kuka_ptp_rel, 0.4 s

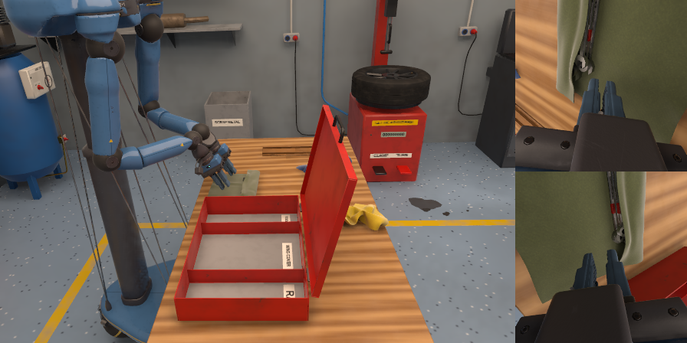R joints -40 -17 109 -19 -70 -48, 380 -54 68, 49 1 -87, 87 1 49, 17. L joints -32 -20 107 -20 -60 -51, 390 98 50, 54 1 -84, -84 -1 -54, 8. Torso joints 832. Base. Camera 638 -1436 834, -8 89 -45, 100 7 -4

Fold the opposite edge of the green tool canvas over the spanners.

R: PTP_REL {A1 2.17, A2 1.99, A3 1.76, A4 7.75, A5 -11.21, A6 -4.90}
R: GRIP(21.3)
L: PTP_REL {A1 1.99, A2 1.50, A3 4.87, A4 8.78, A5 -15.53, A6 -6.73}
L: GRIP(13.6)
